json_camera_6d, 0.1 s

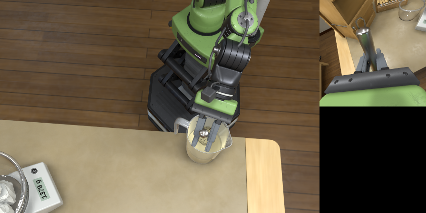R 103 90 801, -28 93 22, -92 -33 21, 23. Camera 1002, 0 -42 -91
{"arm": {"position": [0.103, 0.090, 0.801], "rotation": [-0.268, 0.148, -0.952, -0.921, -0.330, 0.208], "gripper": 0.023}}

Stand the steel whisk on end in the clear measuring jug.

{"arm": {"position": [0.104, 0.100, 0.802], "rotation": [-0.265, 0.221, -0.939, -0.927, -0.325, 0.185], "gripper": 0.000}}
